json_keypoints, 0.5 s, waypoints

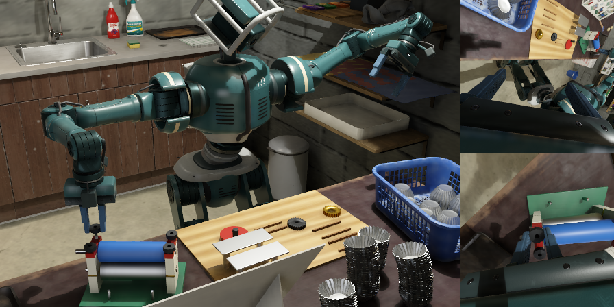R 395 -526 159, 0 0 -100, 33 94 0, 25. L 264 420 346, 10 -61 -79, -2 -79 61, 110. Base. Camera 1522 -715 851, -82 39 -42, 43 90 0
{"right": {"points": [395.0, -526.0, 279.2, 387.4, -547.3, 159.2, 402.3, -504.7, 159.2]}, "left": {"points": [252.2, 492.8, 440.1, 262.6, 368.1, 385.5, 265.4, 471.0, 306.1]}, "base": [0.0, 0.0, 0.000]}

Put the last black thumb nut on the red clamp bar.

{"right": {"points": [396.6, -527.2, 267.2, 393.3, -536.3, 147.1, 399.9, -517.4, 147.2]}, "left": {"points": [253.4, 493.2, 440.6, 262.8, 368.6, 385.6, 266.4, 471.7, 306.4]}, "base": [0.1, 0.1, -0.001]}
